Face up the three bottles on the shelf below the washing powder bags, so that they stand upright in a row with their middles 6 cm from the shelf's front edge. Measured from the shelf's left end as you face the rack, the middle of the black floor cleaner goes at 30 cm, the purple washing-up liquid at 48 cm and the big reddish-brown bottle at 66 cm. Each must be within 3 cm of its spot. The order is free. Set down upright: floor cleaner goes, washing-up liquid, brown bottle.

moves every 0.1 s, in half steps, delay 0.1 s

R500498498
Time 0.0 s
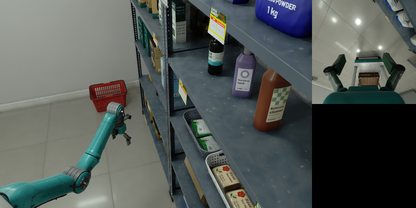C537 R435775526500600500585500448096

R503490496504502499500
R509478493509504493500
R520464489516508488500
R529450484523510485500
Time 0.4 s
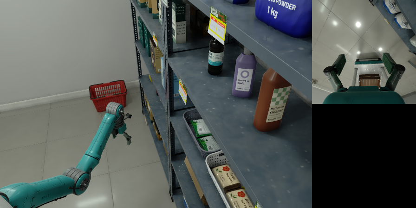C537 R437772525503600505584500446096

R536438479525514482500
R538434478526516480500
R540428476526516480500
R545422475524518479500
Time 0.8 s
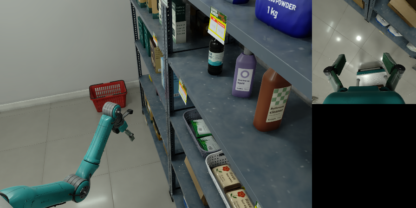C537 R445759521518596523578500437096

R551414472522520479500
R553410470520520479500
R551408470517520480500
R549410469517520480500
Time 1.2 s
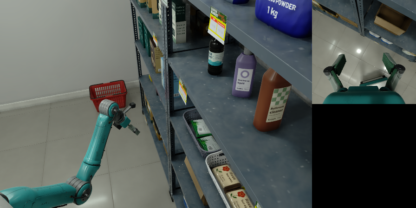C537 R456740515536587534568500426096

R549410469515522480500
R549408469513522482500
R554406468511520482500
R556408464511520482500
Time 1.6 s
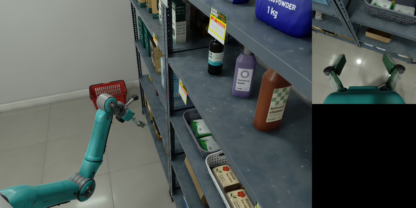C537 R467720509553577536555501417096

R554408464511522480500
R552408464509522479500
R552408466509522479500
R552408468507522479500
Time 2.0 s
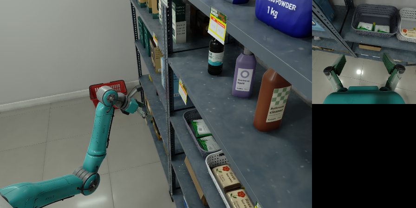C537 R480700501569565531541500409096

R550408467507520479500
R550406465507520479500
R552406464505522479500
R550406463503522478500
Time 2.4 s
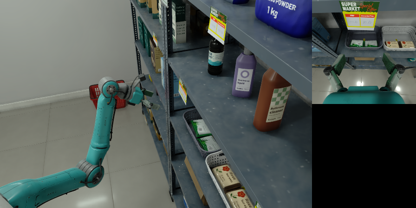C537 R491680494582552523526500403096

R548406463504520476500
R548406465504520476500
R554410466503520478500
R560416467501520478500
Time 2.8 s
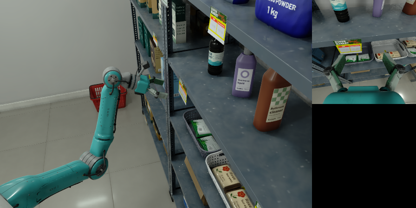C537 R503660486592537510511500401096

R568424468501518478500
R577432472501516480500
R583444473499512484500
R585454473498510486500
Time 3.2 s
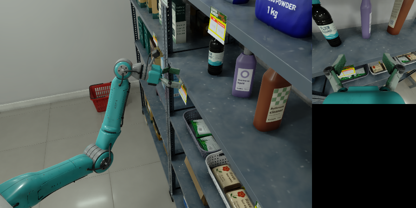C537 R519644480597524497497500400096

R591466476500508486500
R596478483500504488500
R599488487499502492500
R598494493501500494500
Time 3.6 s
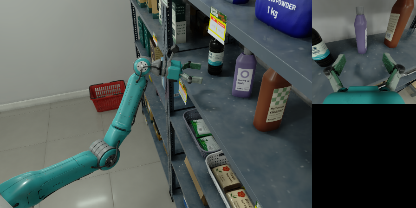C537 R540638476598515491491500400096

R584498495501498494500
R559500495
R533500497500498498500
R511500498500498498500
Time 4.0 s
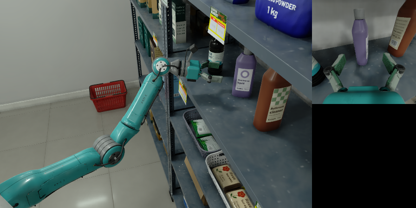C537 R557637475599512491491500400096

hold
hold
hold
R498498498
hold
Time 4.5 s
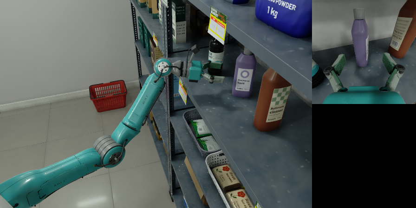C537 R558638475599511492492500400096

R494496497
R494494497
hold
hold
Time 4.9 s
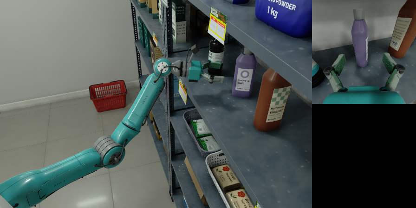C537 R558638475599511492492500400096

R500498498
R516498499500498500500
R535498499500496500500
R553496498500496500500
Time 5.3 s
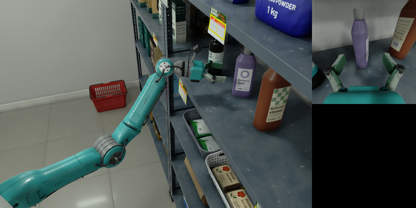C537 R561638475599512493493500400096

R565496498500496500500
R563496496500496500500
R553496496
R541494496
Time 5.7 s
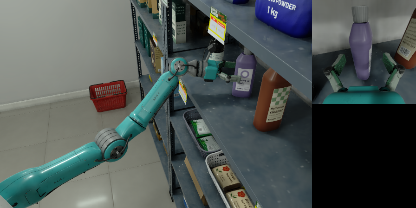C537 R574638475599512495495500400096

R531494497
R514496498
hold
R496498497500498500500
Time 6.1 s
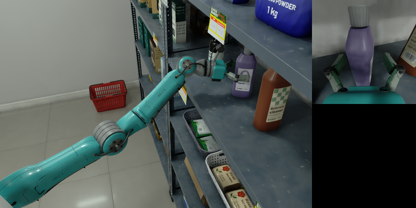C537 R580638475599512495495500400096

R496496497
R498496498
hold
hold
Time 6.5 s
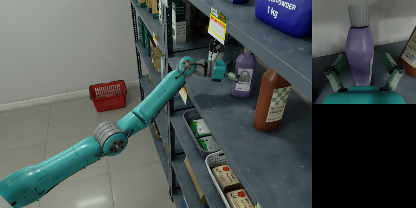C537 R580638475599512496496500400096

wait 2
R496496497500500500460
R496496497500500500460
R496496497500500500460
hold
R496498497500500500460
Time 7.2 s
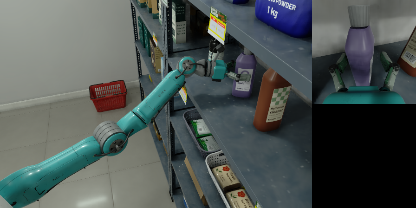C537 R580638474599512496496500400076

R496498497500500500460
R498498498500500500490
R498498498500500500490
R496498497500500498490
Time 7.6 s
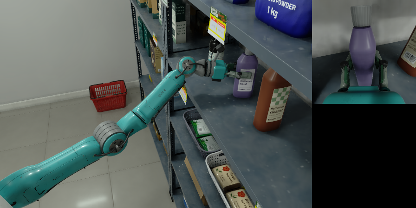C537 R580638474599512496496500400051

R496498497500500498490
R498498500500500500500
hold
hold
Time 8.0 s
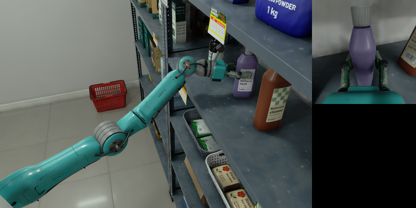C537 R580638474599512496496500400051

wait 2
R494480497
R487466492
R467462479
R448476467
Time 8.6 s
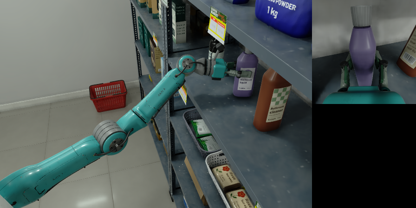C537 R580635474599512496496500400051

R438486460
R431486452
R427488450
R425492450
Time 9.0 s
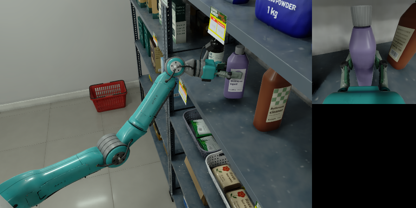C537 R567632466599512497497500400051

R434494457
R450494468
R469494481
R485494492
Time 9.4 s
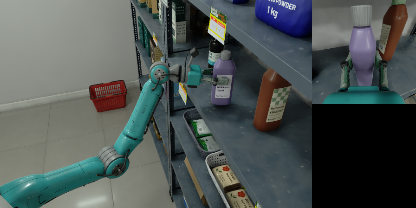C537 R553632457599512496496500400051

hold
hold
hold
hold
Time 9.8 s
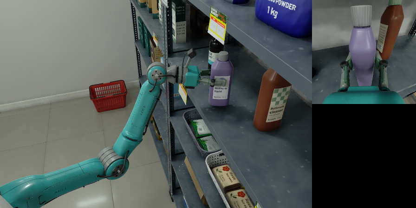C537 R552632456599512496496500400051

hold
R496492497
hold
hold
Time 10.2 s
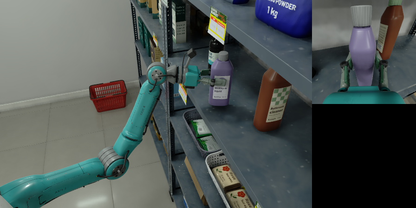C537 R552632456599512496496500400051

hold
R490506498
R486518500
R490520500
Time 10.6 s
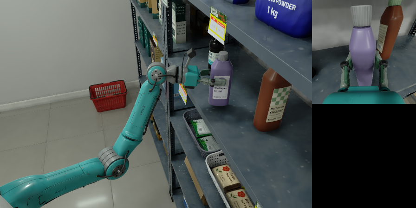C537 R551633456599512496496500400051

R494514499
R494510499
R496506499
hold
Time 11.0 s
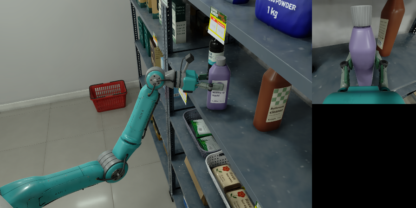C537 R550637457599512496496500400051

hold
R496500497500500500540
R496500497500500500540
R498500500500500500540
R498500500500500500540
R498500500500500500540
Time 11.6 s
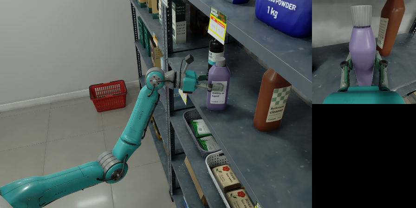C537 R550638457599512496496500400052

R496498497500500500533
hold
hold
hold
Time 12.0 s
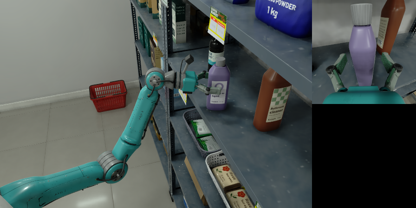C537 R550638457599512496496500400091

hold
hold
hold
R480496499
R457498501
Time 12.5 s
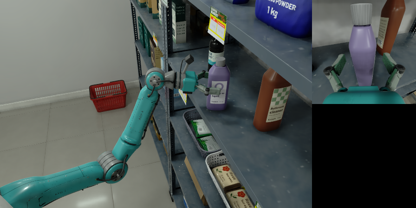C537 R550638456599512496496500400096

R434500508500498500500
R423498516500496500500
R431498540500490500500
R450498561500482500500
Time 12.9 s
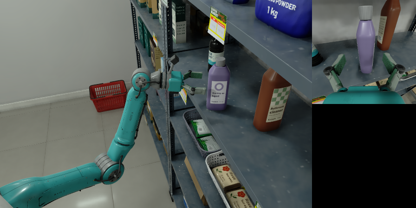C537 R535638460599512499499500400096

R478498577500476500500
R503496583500472500500
R518496588500470500500
R527494587500470500500
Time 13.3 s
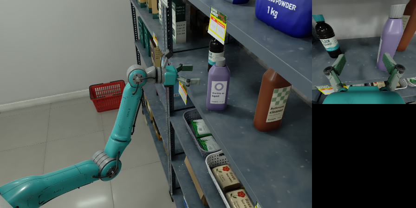C537 R533638477598512517517500401096

R529496588500470500500
R527498585500470500500
R525498585502470498500
R523496583502470498500
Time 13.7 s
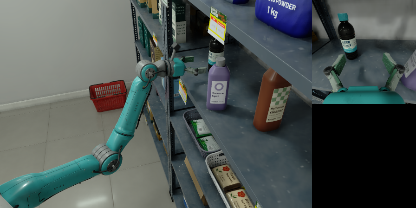C537 R539638497592512537538500407096

R518496566500476500500
R511496542500482500500
R505498519
hold
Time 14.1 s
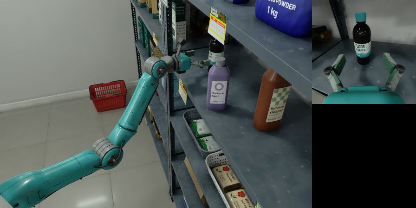C537 R543638510585512551551500414096

hold
hold
hold
hold
R513496508
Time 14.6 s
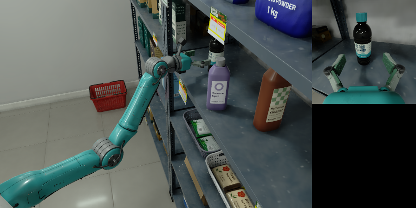C537 R543638510585512552552500415096

R527496519
R542496527
R552496533
R552496533
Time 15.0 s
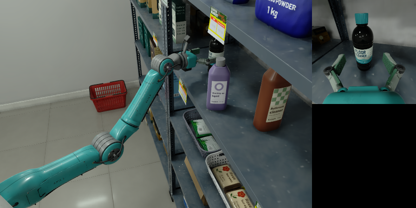C537 R551638516585512552552500415096

R544496527
R535496520
R526496514
R513496506
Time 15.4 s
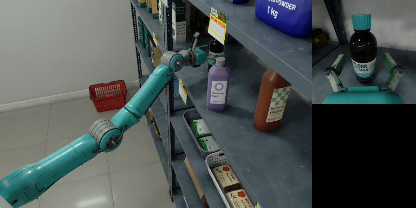C537 R560638522585512552552500415096

hold
hold
hold
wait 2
R498496498500500500460
